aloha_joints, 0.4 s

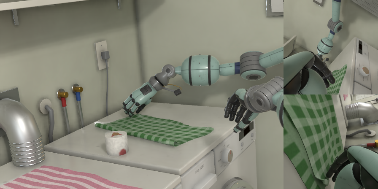R joints 44 55 -21 49 70 -41 -77, 649 -696 20, 35 -57 -74, 85 53 -1, 26, tips 15 26 125, 21 68 126, 4 67 126, -13 68 122. L joints 67 33 -73 111 95 -36 -51, 464 -81 125, 29 -50 -81, 32 85 -41, 25, tips 15 -27 124, 21 -67 125, 4 -66 125, -13 -67 122. Torso joints 377. Camera 893 966 501, -16 -96 -24, -98 19 -10
[1.172, 0.584, -1.276, 1.941, 1.659, -0.635, -0.886, 0.26, 0.015, -0.027, 0.124, 0.021, -0.067, 0.125, 0.004, -0.066, 0.125, -0.013, -0.067, 0.122, 0.760, 0.963, -0.373, 0.852, 1.216, -0.712, -1.338, 0.27, 0.015, 0.026, 0.125, 0.021, 0.068, 0.126, 0.004, 0.067, 0.126, -0.013, 0.068, 0.122, 0.377]

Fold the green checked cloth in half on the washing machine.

[1.172, 0.584, -1.276, 1.941, 1.658, -0.635, -0.886, 0.26, 0.015, -0.027, 0.124, 0.021, -0.067, 0.125, 0.004, -0.067, 0.125, -0.013, -0.067, 0.122, 0.761, 0.961, -0.372, 0.848, 1.217, -0.710, -1.343, 0.15, 0.015, 0.033, 0.125, 0.021, 0.061, 0.126, 0.004, 0.061, 0.126, -0.013, 0.063, 0.122, 0.377]
